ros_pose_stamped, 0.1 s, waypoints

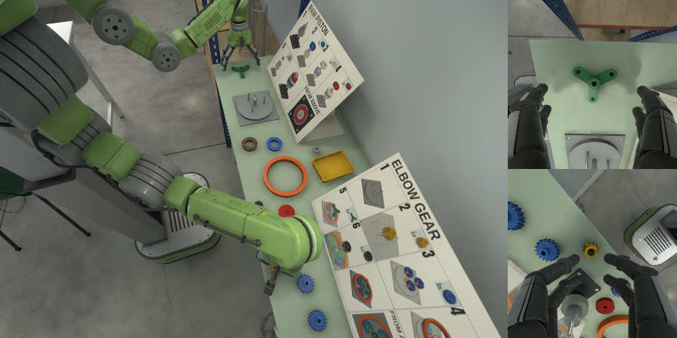R 382 -479 66, 0 0 -100, -72 70 0, 35, tips 18 -26 147, 18 25 147, -18 25 147, -18 -25 147. L 515 305 57, 0 0 -100, 100 -8 0, 126, tips 18 74 147, 18 -74 147, -18 -74 147, -18 74 147. Base. Camera 288 -534 727, 16 44 -88, 95 -32 1
right_pose: {position: {x: 0.3821, y: -0.4795, z: 0.0663}, orientation: {x: -0.389, y: 0.921, z: -0.002, w: 0.000}}
right_gripper: {position: 0.0346}
right_thumb: {thumb_x: 0.0184, thumb_y: -0.0255, thumb_z: 0.1466}
right_index: {index_x: 0.0184, index_y: 0.0251, index_z: 0.1468}
right_middle: {middle_x: -0.0184, middle_y: 0.0251, middle_z: 0.1468}
right_ring: {ring_x: -0.0184, ring_y: -0.0246, ring_z: 0.1466}
left_pose: {position: {x: 0.5150, y: 0.3047, z: 0.0569}, orientation: {x: 0.735, y: 0.678, z: 0.001, w: 0.000}}
left_gripper: {position: 0.1261}
left_thumb: {thumb_x: 0.0184, thumb_y: 0.0740, thumb_z: 0.1466}
left_index: {index_x: 0.0184, index_y: -0.0741, index_z: 0.1465}
left_middle: {middle_x: -0.0184, middle_y: -0.0741, middle_z: 0.1465}
left_ring: {ring_x: -0.0184, ring_y: 0.0741, ring_z: 0.1465}
base: {forward: 0.0000, left: 0.0000, turn_left: 0.000}

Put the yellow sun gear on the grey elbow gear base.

right_pose: {position: {x: 0.3832, y: -0.4772, z: 0.0418}, orientation: {x: -0.422, y: 0.906, z: -0.001, w: -0.001}}
right_gripper: {position: 0.0350}
right_thumb: {thumb_x: 0.0184, thumb_y: -0.0254, thumb_z: 0.1469}
right_index: {index_x: 0.0184, index_y: 0.0253, index_z: 0.1468}
right_middle: {middle_x: -0.0184, middle_y: 0.0253, middle_z: 0.1468}
right_ring: {ring_x: -0.0184, ring_y: -0.0251, ring_z: 0.1467}
left_pose: {position: {x: 0.5160, y: 0.3038, z: 0.0565}, orientation: {x: 0.737, y: 0.676, z: 0.001, w: 0.000}}
base: {forward: -0.0003, left: 0.0002, turn_left: 0.000}
